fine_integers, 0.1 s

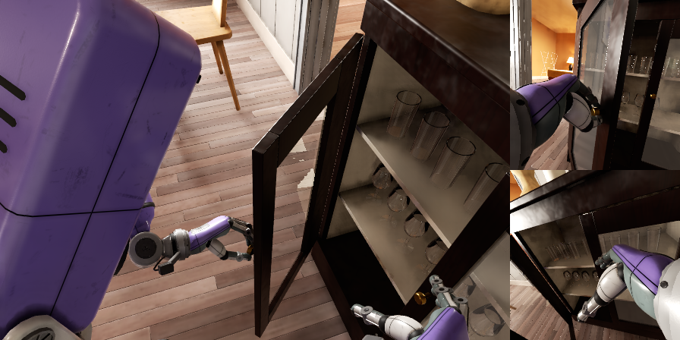R 565 -38 827, 11 76 -64, 99 -5 11, 96, tips 15 -12 123, 21 106 124, 4 106 125, -13 107 122. L 428 220 603, 70 -42 -58, -70 -54 -47, 13, tips 15 -33 123, 21 -61 125, 4 -61 126, -12 -58 122. Camera 317 -173 1314, 20 64 -74, 95 -31 -1
56548,-3837,82671,-17410,-17435,-9188,9600,1494,-1193,12310,2112,10563,12425,394,10616,12531,-1255,10666,12163,42756,22047,60300,-23210,14959,-14253,1329,1451,-3283,12301,2145,-6099,12454,355,-6125,12555,-1242,-5764,12166

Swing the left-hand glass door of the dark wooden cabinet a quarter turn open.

56552,-3824,82667,-17425,-17440,-9179,9600,1493,-1193,12310,2112,10562,12425,394,10616,12531,-1256,10666,12164,39970,26628,60305,-22646,16496,-14561,0,1911,-5996,11114,2011,-4595,11851,452,-4915,11996,-1243,-5807,12168
